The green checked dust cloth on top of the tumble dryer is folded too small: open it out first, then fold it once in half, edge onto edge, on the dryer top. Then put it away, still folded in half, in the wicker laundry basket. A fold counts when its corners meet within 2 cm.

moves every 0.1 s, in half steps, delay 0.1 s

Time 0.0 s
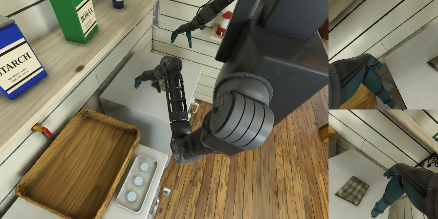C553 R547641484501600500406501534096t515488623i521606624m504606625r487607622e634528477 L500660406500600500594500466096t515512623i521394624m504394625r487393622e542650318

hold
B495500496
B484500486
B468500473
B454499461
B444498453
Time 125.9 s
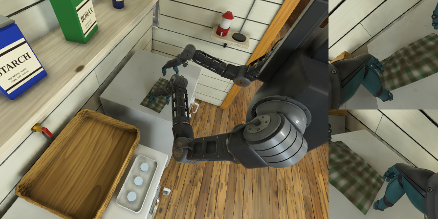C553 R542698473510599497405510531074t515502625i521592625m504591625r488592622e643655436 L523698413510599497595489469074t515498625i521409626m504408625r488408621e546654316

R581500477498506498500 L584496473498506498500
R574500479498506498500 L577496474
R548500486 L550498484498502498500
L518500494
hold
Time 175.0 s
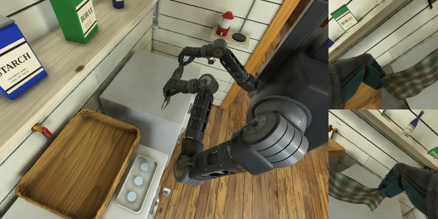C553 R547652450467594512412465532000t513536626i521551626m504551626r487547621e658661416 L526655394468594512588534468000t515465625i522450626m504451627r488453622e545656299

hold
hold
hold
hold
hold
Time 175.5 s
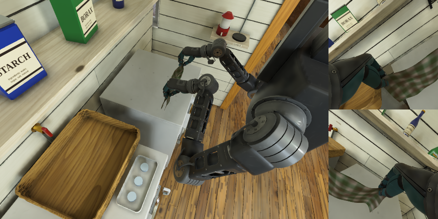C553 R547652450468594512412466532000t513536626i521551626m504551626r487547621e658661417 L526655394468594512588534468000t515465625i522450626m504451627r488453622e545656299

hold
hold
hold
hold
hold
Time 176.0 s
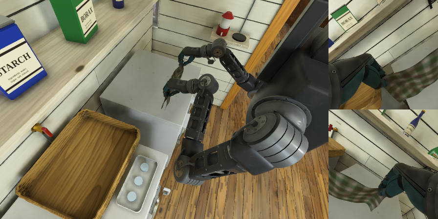C553 R547652450468594512412466532000t513536626i521551626m504551626r487547621e658661417 L526655394468594512588534468000t515465625i522450626m504451627r488453622e545656299

hold
hold
hold
hold
B502500505
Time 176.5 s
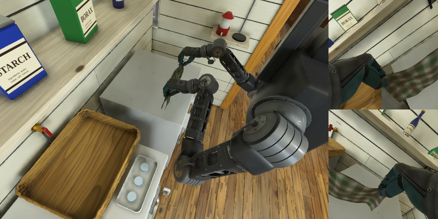C553 R547652450468594512412466532000t513536626i521551626m504551626r487547621e658661417 L526655394468594512588534468000t515465625i522450626m504451627r488453622e545656299

B505501517
B509502533
B513503549
B517503561
B520503569
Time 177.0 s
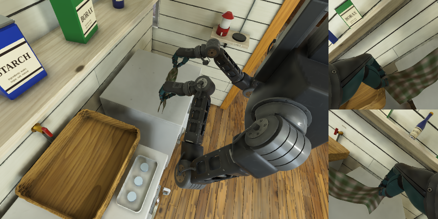C553 R533652443467594509409466523000t513536626i521551626m504551626r487547621e643661423 L517655385467594509591534477000t515465625i522450626m504451627r488453622e547656292

B522502574
B522501575
B520500572
B518499565
R502500498 B515498554
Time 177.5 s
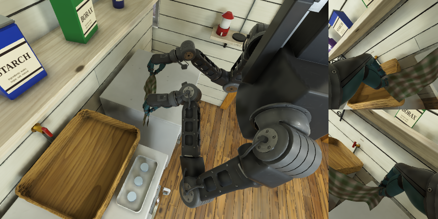C553 R500652422466594500406466499000t513536626i521551626m504551626r487547621e613661431 L500655362466594500594534501000t515465625i522450626m504451627r488453622e553656280

B512498541
B507499525
hold
hold
hold
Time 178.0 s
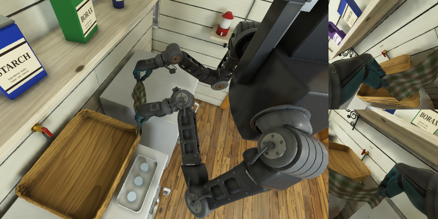C553 R489652412466594497407466489000t513536626i522551626m504551626r487547621e603661432 L495655352466594496593534511000t515465625i522450626m504451627r488453622e555656277

hold
hold
hold
hold
hold
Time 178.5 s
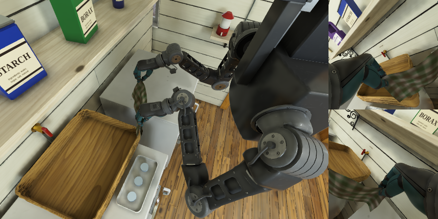C553 R490652412466594497407466489000t513536626i522551626m504551626r487547621e603661432 L495655353466594496593534511000t515465625i522450626m504451627r488453622e555656277

hold
hold
hold
hold
hold
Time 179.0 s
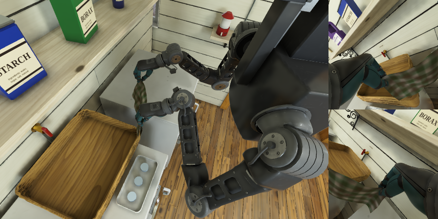C553 R489652412466594497407466489000t513536626i521551626m504551626r487547621e603661432 L495655353466594496593534511000t515465625i522450626m504451627r488453622e555656277

hold
hold
hold
hold
hold
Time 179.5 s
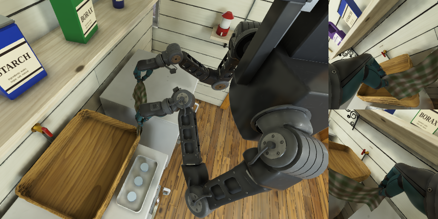C553 R489652412466594497407466489000t513536626i522551626m504551626r487547621e603661432 L495655353466594496593534511000t515465625i522450626m504451627r488453622e555656277

hold
hold
hold
hold
hold
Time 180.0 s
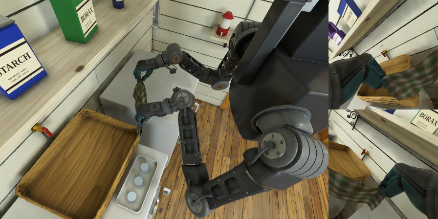C553 R489652412466594497407466489000t513536626i522551626m504551626r487547621e603661432 L495655353466594496593534511000t515465625i522450626m504451627r488453622e555656277

hold
hold
hold
hold
hold
hold
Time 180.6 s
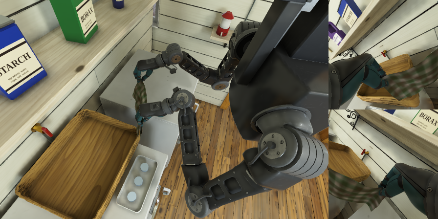C553 R489652412466594497407466489000t513536626i521551626m504551626r487547621e603661432 L495655353466594496593534511000t515465625i522450626m504451627r488453622e555656277

hold
R479500473500506502500e478504487 L467502474500506502500
R456500447499512504500e455502488 L434502447499512504500
R442500428499514506500e442500495 L411500427499514506500
R445500433501514506500e441498487 L413500430501514506500
R448502437501514506500e440498483 L416504435501514506500
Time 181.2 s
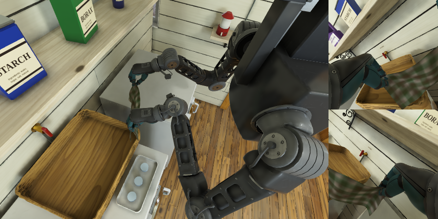C553 R481652401463593499407463497000t513536626i521551626m504551626r487547621e593661430 L482655342463593498593537503000t515465625i522450626m504451627r488453622e553651262

R447500431501514506500e435494488 L415502432501514506500
R446500431501514506500e429488495 L413502432501514506500
R447500435501514506500e426484494 L416502435501514506500
R446502437499514506500e424480492 L416504435501514506500
R444504437498514508500e423474489 L414506436501514506500
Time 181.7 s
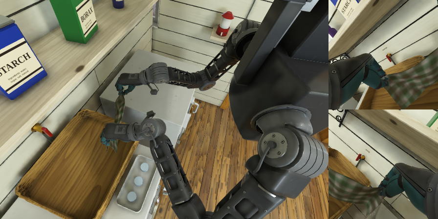C553 R467653385459591505409458508000t513536626i521551626m504551626r487547621e574658427 L461655326459591503591541492000t515465625i522450626m504451627r488453622e551641246

R439508442500512508500e424470490 L408508443502514509500
R436512447502512511500e424466490 L404514450504514511500
R433514451503514513500e425462486 L403518458503514513500
R430516454503514513500e433464469 L400518460503514513500
R428516456503514513500e446470447 L400518460503514513500
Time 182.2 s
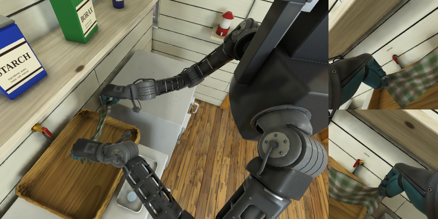C553 R451655371451587511415450518000t513536626i521551626m504551626r487547621e555649422 L436658313452587511585549482000t515465625i522450626m504451627r488453622e546634242

R428518454501512513500e455472435 L402520460501514513500
R432520454501512513500e454466437 L405524465501514513500
R439524460502512511500e450454448 L412528471504514511500
R446530474502508509500e452454465 L427534480502510509500
R456536486503504507500e462460477 L443540490501506506500
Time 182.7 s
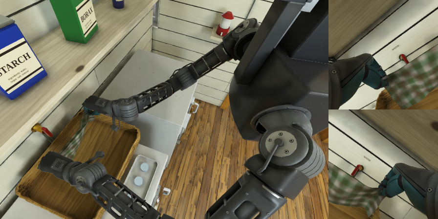C553 R433661360445581519423442526000t513536626i521551626m504551626r487547621e543639408 L412663303445581519577558474000t515465625i522450626m504450627r488453622e535628246

R464546494501502504500e469466481 L457548501501504504500
R470544498501502504500e474468478 L465546503501502504500
R480528500e485480484 L477530501
R492510500e495492495
hold
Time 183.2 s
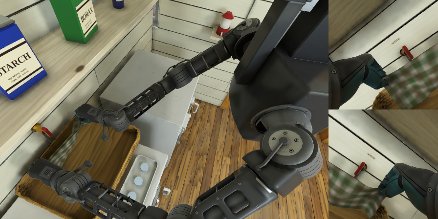C553 R425670359442579521426438527000t513536626i521551626m504551626r487547621e538633404 L403672302442579521574561473000t515465625i522450626m504450627r488453622e529628254

hold
hold
hold
hold
hold
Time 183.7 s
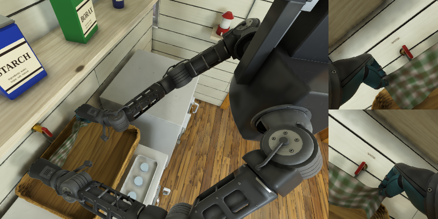C553 R425670359442579521426439527000t513536626i521551626m504551626r487547621e538633404 L403672302442579521574561473000t515465625i522450626m504450627r488453622e530629254

hold
hold
hold
hold
hold
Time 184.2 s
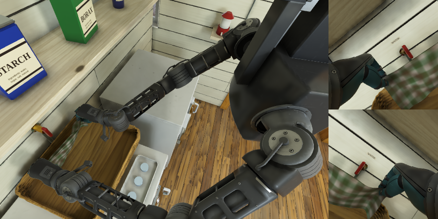C553 R425670359442579521426439527000t513536626i521551626m504551626r487547621e538633404 L403672302442579521574561473000t515465625i522450626m504450627r488453622e530629254

hold
hold
hold
hold
hold
